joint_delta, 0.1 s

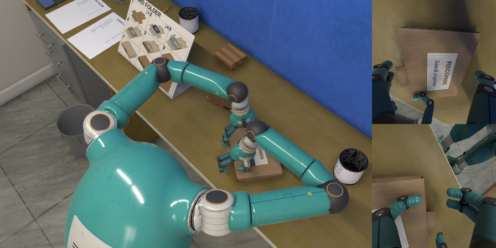R joints 98 73 -64 131 104 -79 -57, 345 -120 44, -24 23 -95, -69 64 33, 44, tips 0 -31 130, 12 30 131, -12 30 131. L joints 117 33 -71 93 -90 82 40, 481 -93 69, 2 -21 -98, 70 -69 16, 126, tips 0 87 138, 12 -85 140, -12 -86 140. Torso joints 331. Base. Camera -272 -508 1302, 43 42 -80, 62 -78 -7

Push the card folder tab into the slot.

R492501499495504505490502t500497501i500500500m500500500 L488519513543494478518500t500493505i500507505m500509505 B500500500
